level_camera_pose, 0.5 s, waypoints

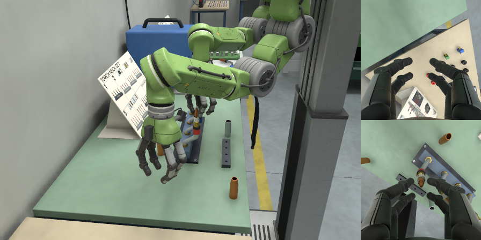R 59 466 988, 0 100 0, -54 0 84, 26, tips 19 -21 147, 18 21 146, -18 20 147, -18 -20 146. L -59 452 617, -5 100 -6, 79 0 -61, 34, tips 18 25 147, 18 -25 146, -18 -25 146, -18 25 146. Base. Camera 652, -1 45 89, 100 3 0
R515617497500600500446500584026t500500500i500500500m500500500r500500500 L485613404495600494579500439034t500500500i500500500m500500500r500500500 B500500500

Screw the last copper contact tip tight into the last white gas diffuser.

R515617497500600500447500585016t500505500i500495500m500495500r500504500 L485613404495600494579500438034m500501500r500499500
